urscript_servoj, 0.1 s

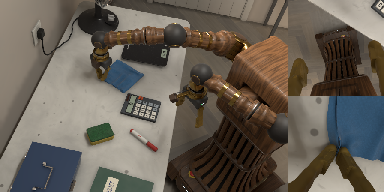R joints 117 10 -44 57 39 -72 116, 536 -498 761, -2 5 -100, -30 95 5, 2. L joints 120 1 86 74 119 95 -106, 426 -62 919, 0 0 -100, 0 -100 0, 100. Torso joints 166. Camera 1096 444 1965, -42 -48 -77, -82 56 10
servoj([2.0465, 0.1772, -0.7676, 0.9993, 0.6733, -1.2597, 2.0304]) # right
rq_move(250) # right
servoj([2.0989, 0.0150, 1.5057, 1.2996, 2.0780, 1.6573, -1.8525]) # left
rq_move(0) # left
set_torso([0.166])

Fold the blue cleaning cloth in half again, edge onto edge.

servoj([2.0921, 0.1468, -0.7737, 1.0655, 0.6673, -1.2531, 2.0192]) # right
rq_move(255) # right
